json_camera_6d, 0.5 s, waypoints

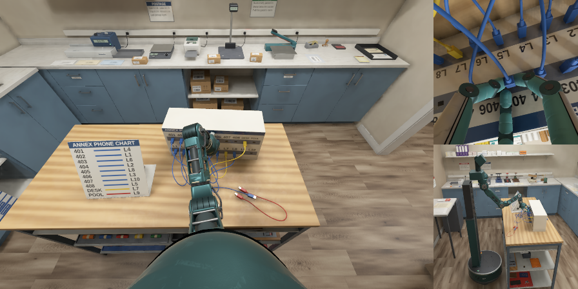R -36 -8 839, 1 -9 100, -65 -76 -7, 14, tips 0 -8 153, 18 11 155, -14 8 152. Base. Head 0 50. Camera 802, 0 -64 -77
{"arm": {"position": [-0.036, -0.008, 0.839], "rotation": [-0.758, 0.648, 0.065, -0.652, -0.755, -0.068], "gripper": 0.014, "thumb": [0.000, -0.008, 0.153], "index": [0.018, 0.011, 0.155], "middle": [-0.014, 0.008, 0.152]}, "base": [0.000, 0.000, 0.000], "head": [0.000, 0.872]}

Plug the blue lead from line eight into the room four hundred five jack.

{"arm": {"position": [-0.036, -0.009, 0.841], "rotation": [-0.759, 0.648, 0.068, -0.651, -0.756, -0.070], "gripper": 0.029, "thumb": [0.000, -0.021, 0.150], "index": [0.029, 0.017, 0.155], "middle": [-0.014, 0.008, 0.152]}, "base": [0.000, 0.000, 0.000], "head": [0.001, 0.872]}
